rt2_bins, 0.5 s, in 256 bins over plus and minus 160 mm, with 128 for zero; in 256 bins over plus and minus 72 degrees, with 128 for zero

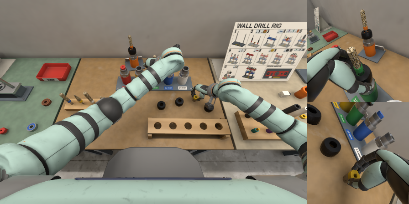R 445 -227 837, 0 0 -100, 87 50 0, 17, tips 13 24 104, 20 53 105, 6 55 105. L 574 -5 926, 46 -13 -88, -28 -96 0, 42, tips 13 -9 104, 20 -63 105, 5 -65 106. Base. Head 0 56. Camera 106 -2 1395, 49 0 -87, 0 -100 0

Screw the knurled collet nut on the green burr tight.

0 128 128 128 128 128 128 248 129 128 128 128 128 128 128 128 128 129 129 128 128 128 72 180 129 115 127 127 131 127 128 134 127 128 128 128 128 128
